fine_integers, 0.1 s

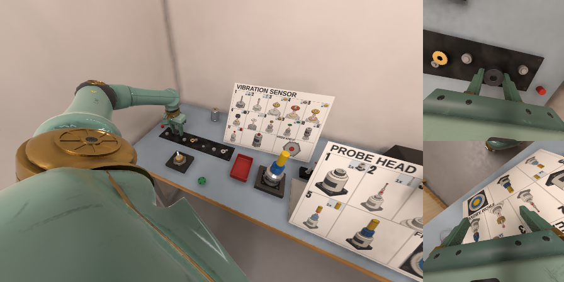R 548 -226 250, 0 0 -100, -5 100 0, 110. L 368 629 22, 0 0 -100, -39 92 0, 40. Base. Head 48 45. Camera 111 61 546, 47 53 -71, 74 -67 0
54750,-22586,24974,832,-31396,7,11000,36799,62888,2229,-6244,30770,23,3974,0,0,0,8360,7839

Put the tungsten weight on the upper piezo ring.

54747,-22606,24969,828,-31404,6,11000,36849,62764,3073,-6248,30756,39,3161,15,-1,-3,8358,7838
